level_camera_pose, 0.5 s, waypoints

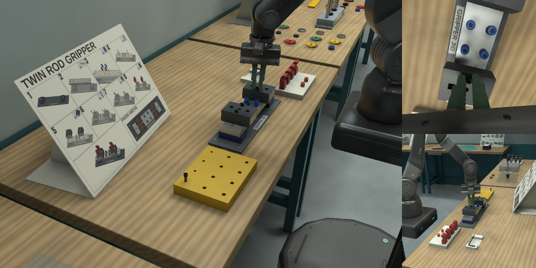R 175 518 1102, 0 100 0, -99 0 15, 9. Base. Camera 616, 1 53 85, 100 -1 0
R544630525500600500401500515009 B500500500

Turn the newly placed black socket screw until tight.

R544630525500600500476500597000
